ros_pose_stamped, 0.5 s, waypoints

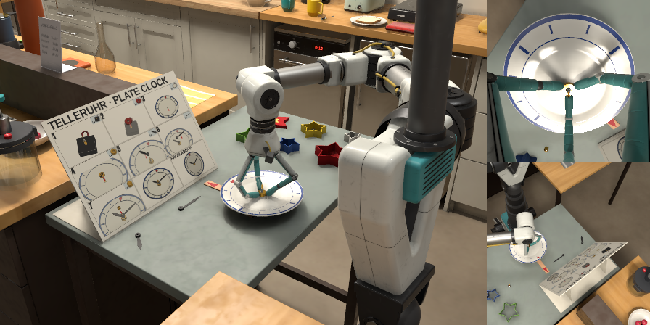R 434 -138 13, 0 0 -100, 93 38 0, 19, tips 0 -16 168, 15 8 168, -12 7 168. Camera -254 684 728, 59 -64 -49, -74 -67 -1
pose: {position: {x: 0.4338, y: -0.1380, z: 0.0132}, orientation: {x: 0.558, y: 0.830, z: 0.000, w: 0.002}}
gripper: {position: 0.0189}
thumb: {thumb_x: 0.0000, thumb_y: -0.0164, thumb_z: 0.1678}
index: {index_x: 0.0147, index_y: 0.0085, index_z: 0.1678}
middle: {middle_x: -0.0121, middle_y: 0.0073, middle_z: 0.1677}

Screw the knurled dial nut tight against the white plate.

pose: {position: {x: 0.4331, y: -0.1385, z: 0.0132}, orientation: {x: 0.951, y: 0.310, z: -0.001, w: 0.000}}
gripper: {position: 0.0016}
thumb: {thumb_x: 0.0000, thumb_y: -0.0074, thumb_z: 0.1628}
index: {index_x: 0.0047, index_y: 0.0025, index_z: 0.1618}
middle: {middle_x: -0.0051, middle_y: 0.0023, middle_z: 0.1627}
